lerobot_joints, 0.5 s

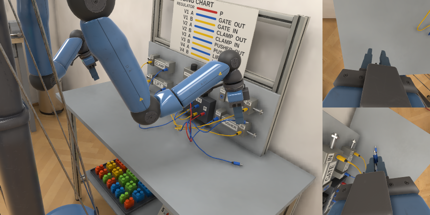R joints 17 20 104 -11 -106 29, 550 -406 213, 22 -27 -94, -78 -63 0, 12. L joints 38 -8 122 15 -100 -45, 386 380 128, 34 -7 -94, -19 -98 0, 25. Torso joints 763. Base. Camera -245 -858 702, 59 65 -48, 77 -64 8
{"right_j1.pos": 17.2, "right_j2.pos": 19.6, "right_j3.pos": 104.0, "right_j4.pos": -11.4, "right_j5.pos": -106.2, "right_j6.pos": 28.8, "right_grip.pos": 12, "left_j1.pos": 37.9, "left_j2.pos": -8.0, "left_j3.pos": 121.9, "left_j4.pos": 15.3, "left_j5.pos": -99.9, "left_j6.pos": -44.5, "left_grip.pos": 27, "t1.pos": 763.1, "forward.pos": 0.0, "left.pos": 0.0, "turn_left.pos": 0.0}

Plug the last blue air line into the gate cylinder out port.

{"right_j1.pos": 8.0, "right_j2.pos": 18.6, "right_j3.pos": 109.5, "right_j4.pos": -0.7, "right_j5.pos": -107.7, "right_j6.pos": 2.7, "right_grip.pos": 1, "left_j1.pos": 37.9, "left_j2.pos": -8.0, "left_j3.pos": 122.0, "left_j4.pos": 15.3, "left_j5.pos": -99.9, "left_j6.pos": -44.5, "left_grip.pos": 27, "t1.pos": 763.1, "forward.pos": 0.0, "left.pos": 0.0, "turn_left.pos": 0.0}
